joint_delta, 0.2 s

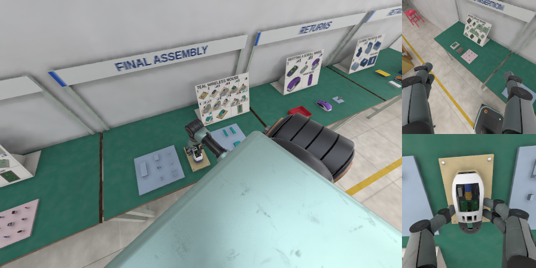R joints -2 8 99 8 -97 -68, 406 -278 71, 0 0 -100, 35 94 0, 46, tips 0 -31 145, 12 32 147, -12 31 146. L joints 54 146 142 -60 71 -39, 305 377 700, 63 38 -68, 39 -91 -13, 126, tips 0 75 145, 12 -74 147, -12 -74 147. Torso joints 872. Base. Head -42 56. Camera 104 -47 814, 42 -38 -83, -67 -74 0

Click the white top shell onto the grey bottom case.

R498496479495522491485t500513497i500489498m500490498 B500500500
